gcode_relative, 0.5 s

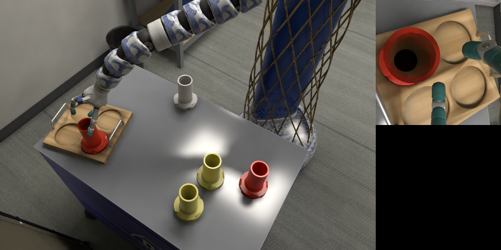R 346 -1057 172, 19 -62 -76, -96 -30 0, 94, tips 0 -89 144, 33 19 147, -32 19 147. Camera 1090 -746 1115, -57 7 -82, 13 99 -1

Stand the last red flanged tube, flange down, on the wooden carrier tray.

G91 G1 X-0.2 Y0.0 Z1.4 A0.0 B0.0 C0.0 S93.7
